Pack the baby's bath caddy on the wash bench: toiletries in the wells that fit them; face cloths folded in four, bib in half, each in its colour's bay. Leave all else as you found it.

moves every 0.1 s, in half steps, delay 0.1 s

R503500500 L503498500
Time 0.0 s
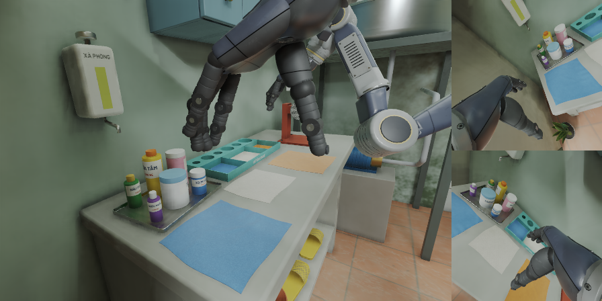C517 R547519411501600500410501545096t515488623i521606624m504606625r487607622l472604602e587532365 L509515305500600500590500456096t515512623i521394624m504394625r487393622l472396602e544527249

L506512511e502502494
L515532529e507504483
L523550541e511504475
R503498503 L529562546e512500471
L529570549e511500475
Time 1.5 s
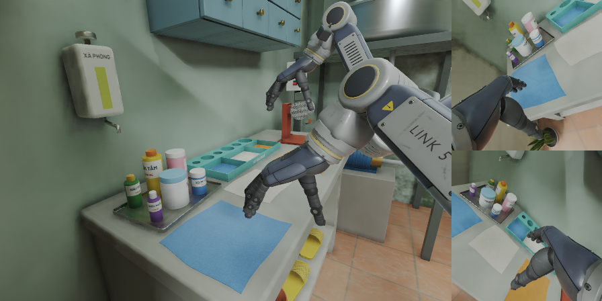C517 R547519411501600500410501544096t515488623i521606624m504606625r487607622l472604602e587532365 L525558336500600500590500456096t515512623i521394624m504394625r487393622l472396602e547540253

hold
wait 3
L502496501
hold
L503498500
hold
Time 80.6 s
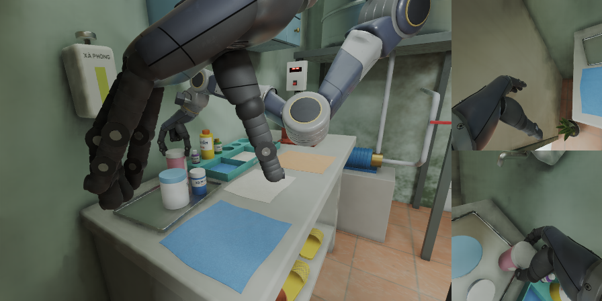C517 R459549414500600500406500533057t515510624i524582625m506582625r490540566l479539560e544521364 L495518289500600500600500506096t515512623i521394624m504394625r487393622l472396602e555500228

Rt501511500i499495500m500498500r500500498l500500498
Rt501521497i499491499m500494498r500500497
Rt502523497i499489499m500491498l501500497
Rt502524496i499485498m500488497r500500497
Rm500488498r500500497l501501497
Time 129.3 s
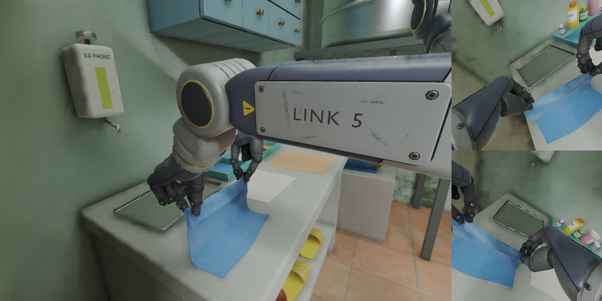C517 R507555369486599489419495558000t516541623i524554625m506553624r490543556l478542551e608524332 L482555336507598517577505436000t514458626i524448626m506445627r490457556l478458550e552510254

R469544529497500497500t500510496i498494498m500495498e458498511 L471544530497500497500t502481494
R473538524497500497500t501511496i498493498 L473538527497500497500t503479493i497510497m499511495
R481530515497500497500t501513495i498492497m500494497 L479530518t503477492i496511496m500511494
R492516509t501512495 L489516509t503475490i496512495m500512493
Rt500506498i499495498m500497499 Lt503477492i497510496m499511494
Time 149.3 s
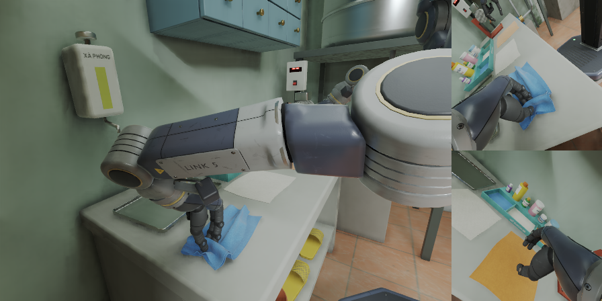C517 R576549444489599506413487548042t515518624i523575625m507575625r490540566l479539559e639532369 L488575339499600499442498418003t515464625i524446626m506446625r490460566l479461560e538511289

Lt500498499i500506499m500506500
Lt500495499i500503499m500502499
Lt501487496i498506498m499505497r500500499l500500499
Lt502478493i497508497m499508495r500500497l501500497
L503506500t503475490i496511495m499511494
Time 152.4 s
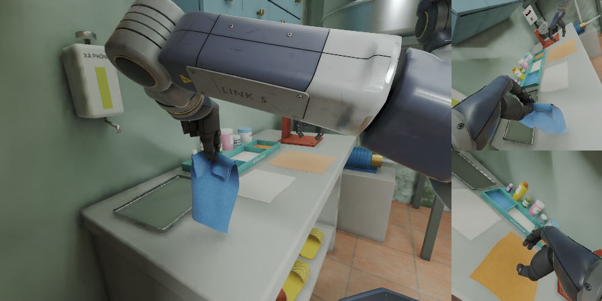C517 R576549444489599506413487548042t515518624i523575625m507575625r490540566l479539559e639533369 L493530352502596529496529405000t514462625i524450626m507449626r489457556l478458551e550514277

L516478564491454498500e508502497
L516482578489458498500e485494508
L516488591487460497500e460482521
L512490596486460495500
L511492597484462494500
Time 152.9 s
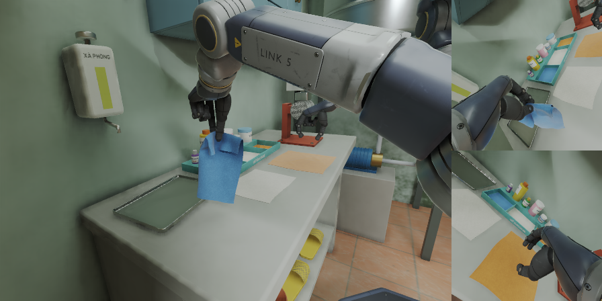C517 R576549444489599506413487548042t515518624i523575625m507575625r490540566l479539559e639533369 L496526374495598517535517408000t514462625i524450626m507449626r489457556l478458551e543511281

L512494598486466495500
L512496596487468497500
L513500591491472498500
L516504591495474496500e459478586
L517504590495476496500
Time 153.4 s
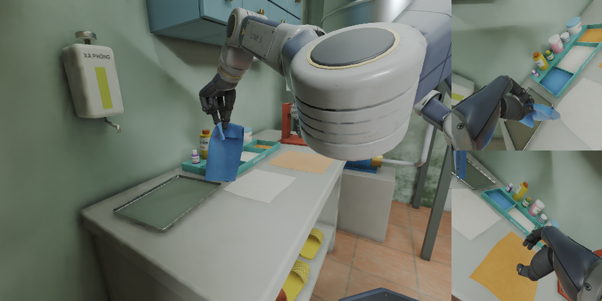C517 R576549444489599506413487548042t515518624i523575625m507575625r490540566l479539559e639532369 L499526400497600505561506421000t514462625i524450626m507449626r489457556l478458551e527503303

L517502587497478497500
L516500585497478497500
L514500584497478497500
L514502581496480499500e495474594
L512504574496482499500e501474586
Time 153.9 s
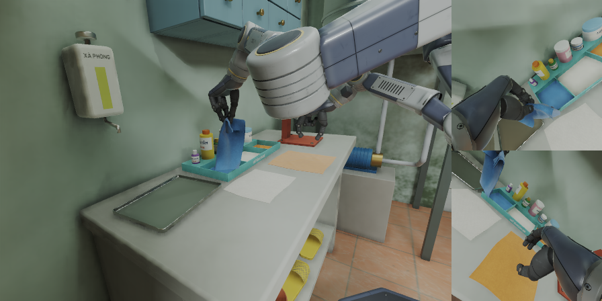C517 R576549444489599506413487548042t515518624i523575625m507575625r490540566l479539559e640532369 L502527422499600501575501434000t514462625i524450626m507449626r489457556l478458551e523499325

L507502556498486499500e506482566
L504500535500490500500
L502498515
hold
hold
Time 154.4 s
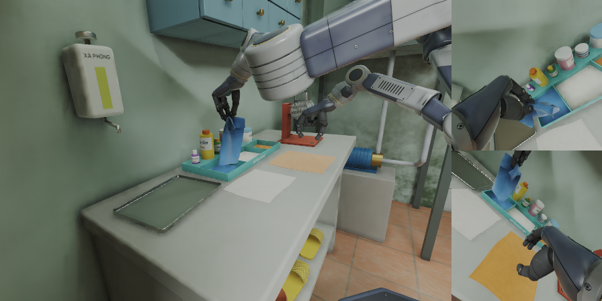C517 R576549445489599506413487548042t515518624i523575625m507575625r490540566l479539559e639532369 L503527433500600499581499441000t514462625i524450626m507449626r489457556l478458551e524494340

hold
L503500500
L503502500
hold
hold
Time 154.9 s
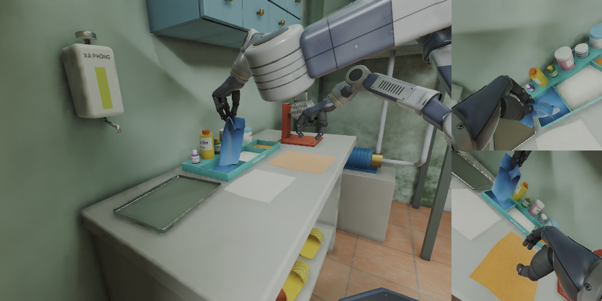C517 R576549445489599506413487548042t515518624i523575625m507575625r490540566l479539559e639532369 L503528433500600500581500441000t514462625i524450626m507449626r489457556l478458551e524494340

hold
hold
hold
hold
hold
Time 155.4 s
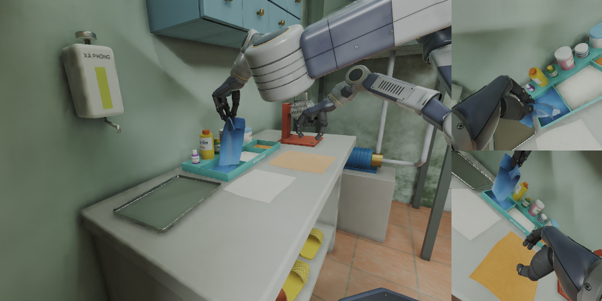C517 R576549445489599506413487548042t515518624i523575625m507575625r490540566l479539559e639532369 L503528433500600500581500441000t514462625i524450626m507449626r489457556l478458551e524494340

hold
hold
hold
hold
hold
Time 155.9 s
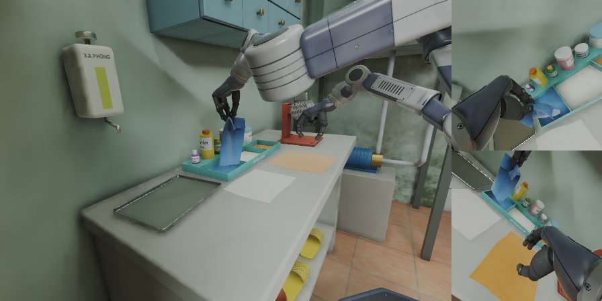C517 R576549445489599506413487548042t515518624i523575625m507575625r490540566l479539559e639532369 L503528433500600500581500441000t514462625i524450626m507449626r489457556l478458551e524494340

hold
hold
hold
hold
hold
hold
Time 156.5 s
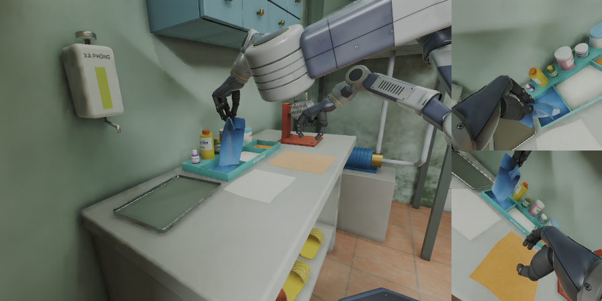C517 R576549445489599506413487548042t515518624i523575625m507575625r490540566l479539559e639532369 L503528433500600500581500441000t514462625i524450626m507449626r489457556l478458551e524494340

L503518503
L506534505
L514534499
L522526487
L530514478
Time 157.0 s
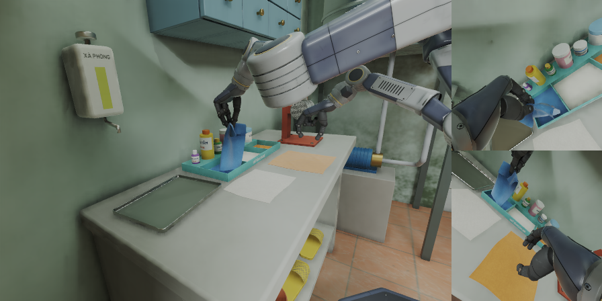C517 R576549445489599506413487548042t515518624i523575625m507575625r490540566l479539559e639532369 L505534433500600499581500441000t514462625i524450626m507449626r489457556l478458551e525499339

L534506477e499508480
L522508487
L502516501
L487522512502498501500
L479526518
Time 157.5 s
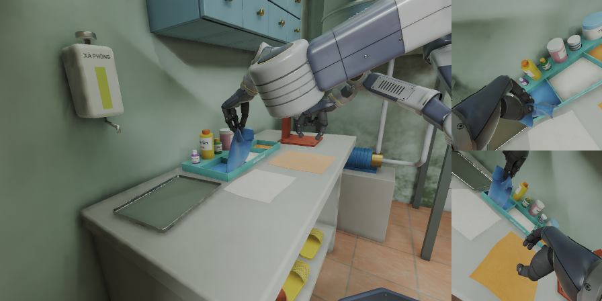C517 R576549444489599506413487548042t515518624i523575625m507575625r490540566l479539559e639532369 L509538430500600500581500441000t514462625i524450626m507449626r489457556l478458551e525500337

L474526520503500503500
L472526520
L469532520503500505500
L469538520503500505500
L469542520503500505500
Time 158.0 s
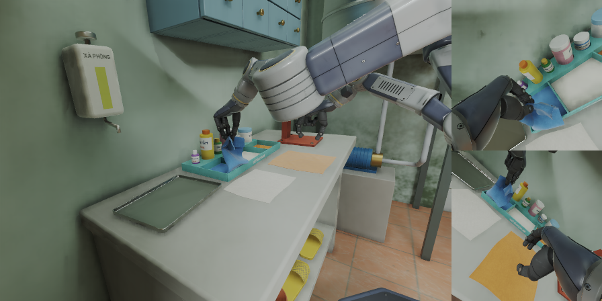C517 R576549445489599506413487548042t515518624i523575625m507575625r490540566l479539559e639532369 L501546436497600502581503441000t514462625i524450626m507449626r489457556l478458551e527503340

L469542523503500505500
L469544523505500504500e509502524
L470542522505500504500
L474536517503500505500
L481528513
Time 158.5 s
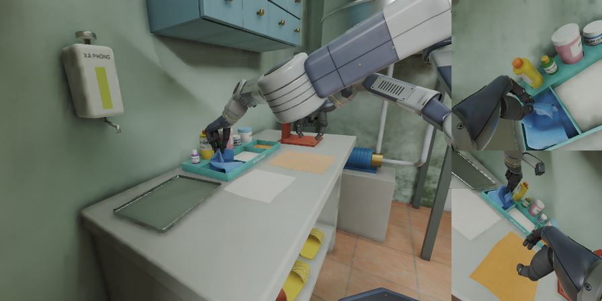C517 R576549445489599506413487548042t515518624i523575625m507575625r490540566l479539559e639533369 L492559442494600504581508441000t514462625i524450626m507449626r489457556l478458551e530504346

L489514506
L499502502502500501500
hold
hold
hold
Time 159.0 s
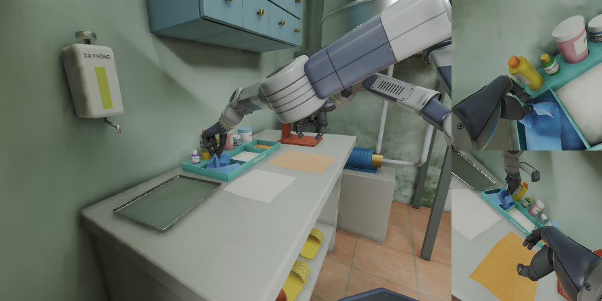C517 R576549445489599506413487548042t515518624i523575625m507575625r490540566l479539559e639533369 L489563444492600505580510441000t514462625i524450626m507449626r489457556l478458551e532505349

hold
hold
L501498498
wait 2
L498478496500494500500
L494460495500488500500
L491454492500486500500
L492458491500486500500
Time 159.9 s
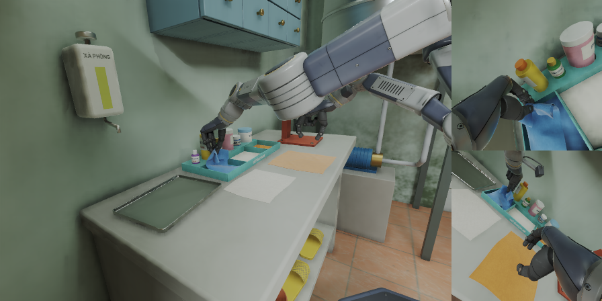C517 R576549445489599506413487548042t515518624i523575625m507575625r490540566l479539559e639533369 L487556443492600505585510447000t514462625i524450626m507449626r489457556l478458551e530503349

L494476492500488500500
L495498496500492500500
L501520498500496500500
L504536498e508508507
L504540498e508508507
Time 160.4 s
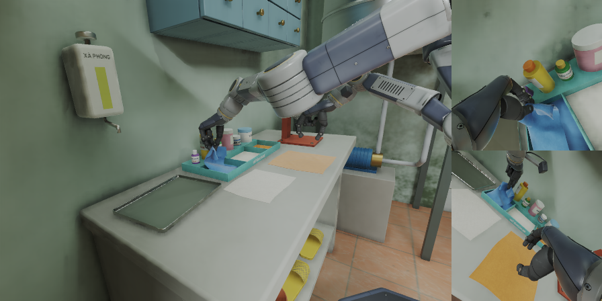C517 R576549445489599506413487548042t515518624i523575625m507575625r490540566l479539559e639532369 L486557442492600504588510453000t514462625i524450626m507449626r489457556l478458551e531503350

L504534498
L504518498
L501504498
hold
hold
hold
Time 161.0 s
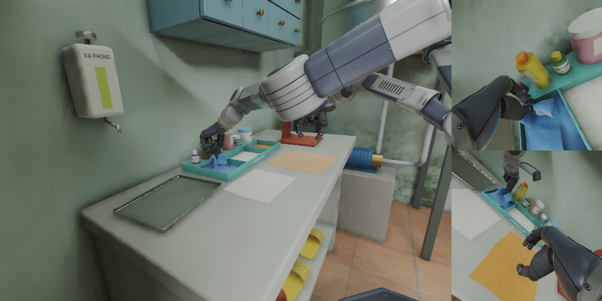C517 R576549445489599506413487548042t515518624i523575625m507575625r490540566l479539559e639532369 L487562442492600504588510453000t514462625i524450626m507449626r489457556l478458551e532504350

L515500489497500497500
L530504478495500493500
L536508471495502490500
L538512469494502489500
L535516472495502490500
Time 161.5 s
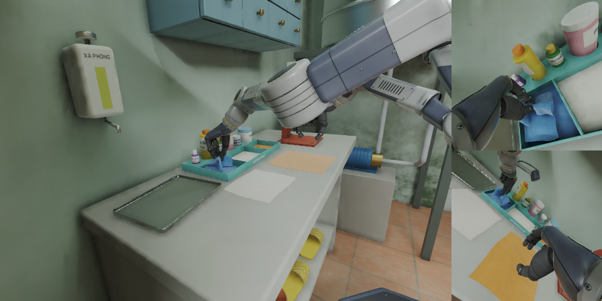C517 R576549445489599506413487548042t515518624i523575625m507575625r490540566l479539559e639532369 L493564437497600501588503452000t514462625i524450626m507449626r489457556l478458551e532506346

L531518477497502492500
L517522483497502495500e501506490
L508528491e503504497
L500524497502502501500
L497520503502502504500
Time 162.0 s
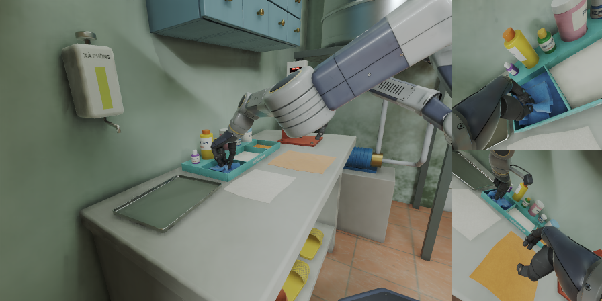C517 R576549445489599506413487548042t515518624i523575625m507575625r490540566l479539559e639532369 L498571433502600499587498451000t514462625i524450626m507449626r489457556l478458551e532510342

L497518503502500504500
L500514503502500504500
L500510500
hold
hold
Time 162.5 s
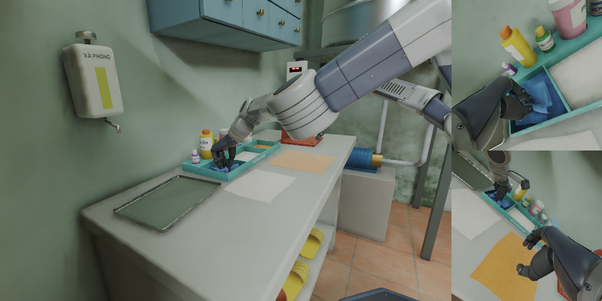C517 R576549444488599506413487548042t515518624i523575625m507575625r490540566l479539559e639532369 L497573434499600501587501450000t514462625i524450626m507449626r489457556l478458551e533511343

hold
hold
hold
hold
hold
hold
hold
hold
hold
hold
hold
hold
hold
hold
hold
hold
L503510497
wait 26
L501494496
L501480496
L503468497500500497500
L507458495
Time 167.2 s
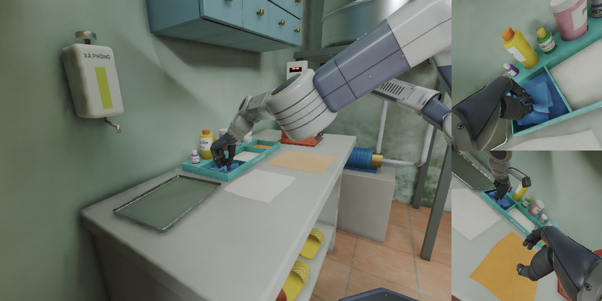C517 R576549445489599506413487548042t515518624i523575625m507575625r490540566l479539559e639532369 L497569433500600500587500450000t514462625i524450626m507449626r489457556l478458551e532510342

L510458495
L512464495e490486496
L511472494
L508478494
L507488495
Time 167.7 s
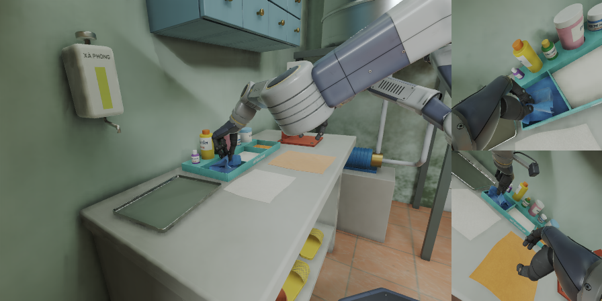C517 R576549445489599506413487548042t515518624i523575625m507575625r490540566l479539559e640532369 L500561432500600500587500450000t514462625i524450626m507449626r489457556l478458551e530508340

hold
hold
hold
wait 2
L497508503
L493520505
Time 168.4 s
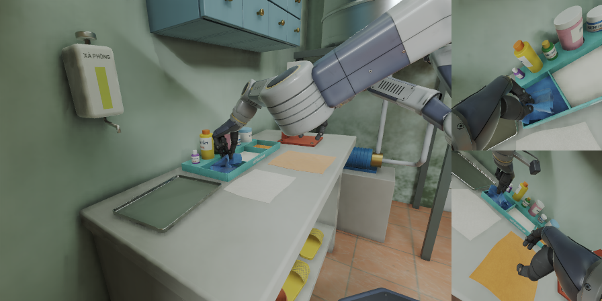C517 R576549444489599506413487548042t515518624i523575625m507575625r490540566l479539559e640532369 L500561432500600500587500450000t514462625i524450626m507449626r489457556l478458551e530508339

L490522505
L489522506
L489522506
L489522506
L492522506
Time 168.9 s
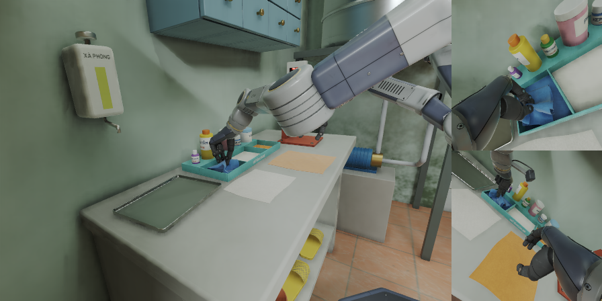C517 R576549445489599506413487548042t515518624i523575625m507575625r490540566l479539559e640532369 L496568434500600500587500450000t514462625i524450626m507449626r489457556l478458551e532509342

L495522506
L497520503
L499518502
L499514502500498503500
L500510500
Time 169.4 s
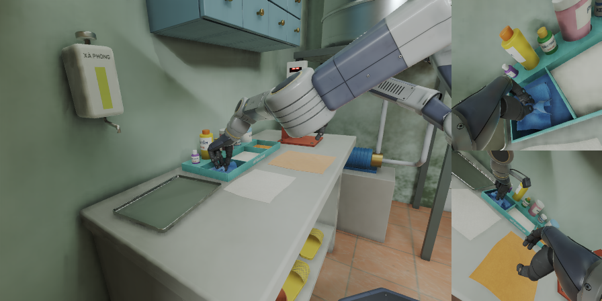C517 R576549445489599506413487548042t515518624i523575625m507575625r490540566l479539559e640532369 L495573435500600500587500450000t514462625i524450626m507449626r489457556l478458551e533510344

L501508498
hold
hold
L496510502t502481493i498507497m498507496r500500501l500500501
L490510505t501495497i500496499m499496498r500501502l501501503
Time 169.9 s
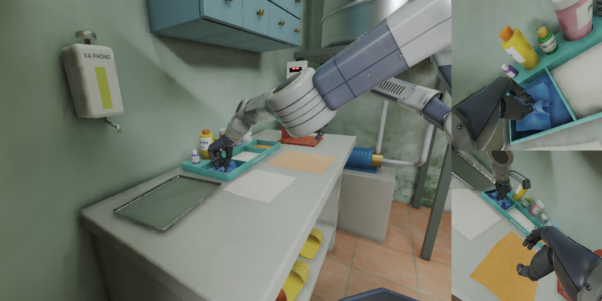C517 R576549444488599506413487548042t515518624i523575625m507575625r490540566l479539559e639532369 L494573435499600500587501451000t514462625i524450626m507449626r489457556l478458551e534510345

L489510504t501511499i501484501m500483500r500502505l501502507
L489508504t501517500i500479500m500480500r500502508l501503506
L493506502500500500500t501519501i500479500m500482501l500501505
L498504499t501517500i499482499m500489500r500501505l501501502
L503490497t501514500i499487499m500493500r500500502l501500502e491492498
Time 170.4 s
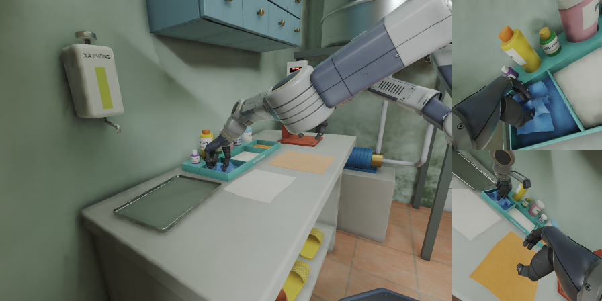C517 R576549445489599506413487548042t515518624i523575625m507575625r490540566l479539559e639532369 L492574437499600500587501450030t515474624i524430625m506428625r490459564l478461558e534509347

L501472498t501511500
L500454500t500500501i500497500
L500446500t501481498i500507501m500507499r500500499l500500499
L501464498t502464491i500516499m499516496r500500497l500500497
L503488500t499499501i501504501m500503501r500500501l500500501
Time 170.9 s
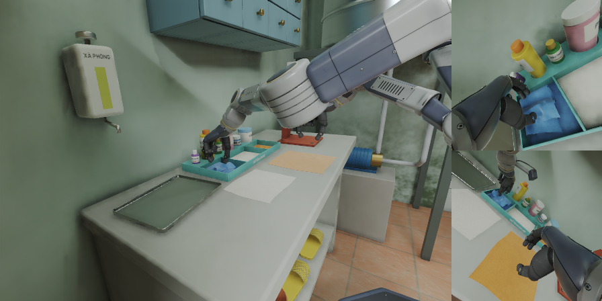C517 R576549445489599506413487548042t515518624i523575625m507575625r490540566l479539559e639533369 L491564437499600500587501450022t516467622i523428625m506431624r490460565l479461558e531506346

Lt499512503i501500501m500497502l500500501
Lr500500502
L504494498t500509501i500498500m500496500
R502502501e491496498 L511476496t500505500i500497500m500496500
R502506504497500500500e481494497 L522458493503502500500
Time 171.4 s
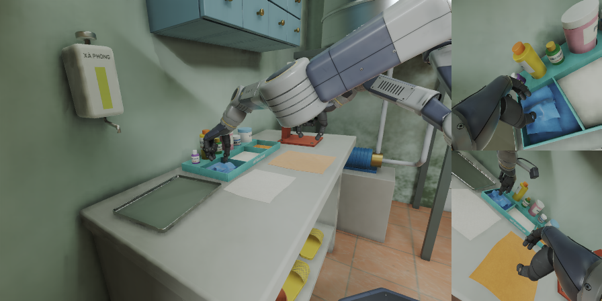C517 R576549445489599506413487548042t515518624i523575625m507575625r490540566l479539559e639533369 L492563437499600500587501450037t515479625i524427625m506427625r490460566l478461559e531506346

R498512511494502500500e469494502 L552468487505502497500
R494518516492504501500e458494506 L581488478507504495500
R494520519489504501500e454496510 L593502473507504495500
R494520519489504501500e464500517 L596510470507504495500
R494520519490504502500 L597514471507504495500
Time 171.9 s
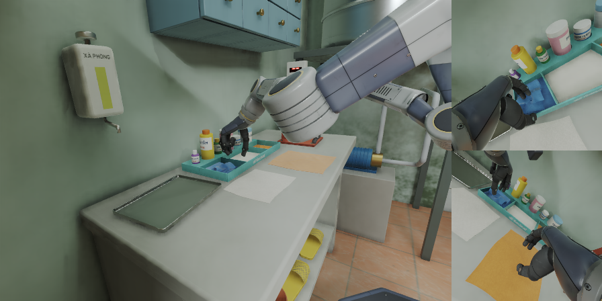C517 R574555449489599497415491551042t515518624i523575625m507575625r490540566l479539559e629531371 L513558431502600507585502448041t515481624i524425626m506425625r490460566l478461559e532512334

R494522519492504501500 L597516471507504495500e522536466
R496522520492504501500 L597514474508504494500e521534470
R494520522490504502500e498520536 L594512478508504494500e524534476
R496518520490504502500e501518535 L585512479507504495500e527532478
R498516517492504501500e498510527 L574512477505504497500e527528478
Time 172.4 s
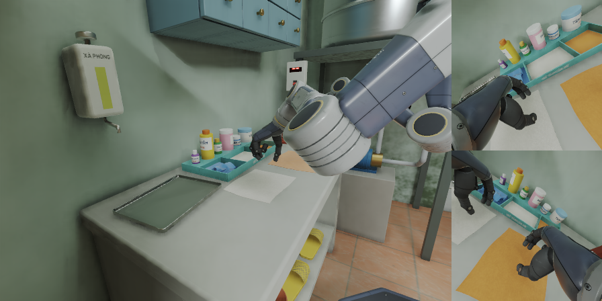C517 R572560454488599489416495555042t515518624i523575625m507575625r490540566l479539559e627534378 L536562425507599514584502445041t515481624i524425626m506425625r490460566l478461559e537521327

R498512511494504500500 L558510479503504497500e521520482
R499508507497502500500 L540504485503502497500e513514488
R500504503 L521502492
hold
R501500498499500502500 L503498500
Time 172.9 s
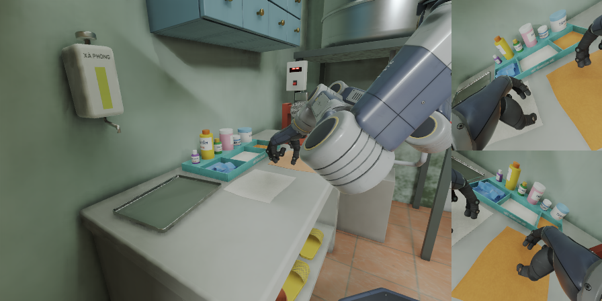C517 R571563456488598486417498556042t515518624i523575625m507575625r490540566l479539559e626536382 L548564421509598517583502444041t515481624i524425626m506425625r490460566l478461559e542526323

hold
hold
B499499500
B493493496
R503498500 B482483490
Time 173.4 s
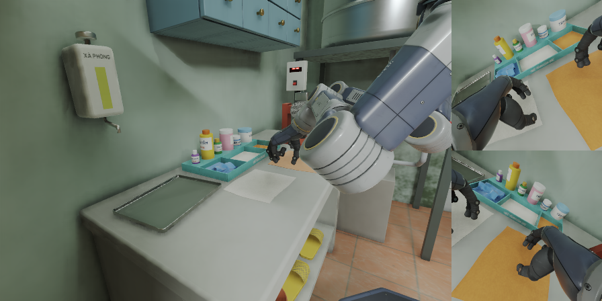C517 R573563457487598485418498557042t515518624i523575625m507575625r490540566l479539559e628536382 L549564422509598517582502443041t515481624i524425626m506425625r490460566l478461559e544526324

B473473484
B468469482
L509498502 B470471483
B478479488
B490490494
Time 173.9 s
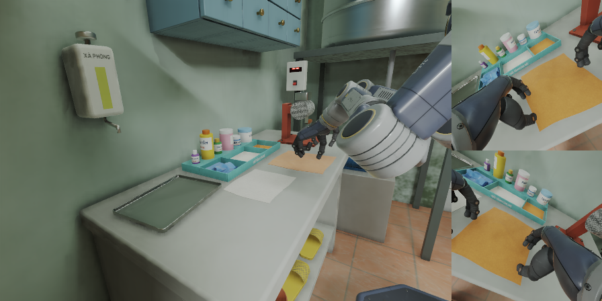C517 R602562465485598486421497562042t515518624i523575625m507575625r490540566l479539559e650536387 L576563431509598516579503438041t515481624i524425626m506425625r490460566l478461559e563526333

hold
hold
hold
hold
hold
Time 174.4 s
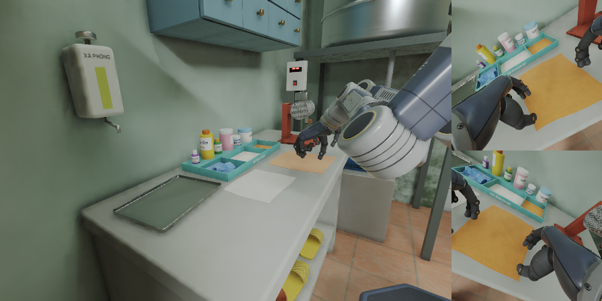C517 R601563464486598486421498562042t515518624i523575625m507575625r490540566l479539559e650536387 L575564431510598516579502438041t515481624i524425626m506425625r490460566l478461559e563526333

hold
hold
hold
hold
R498524499501496498500 L498522499499502502500
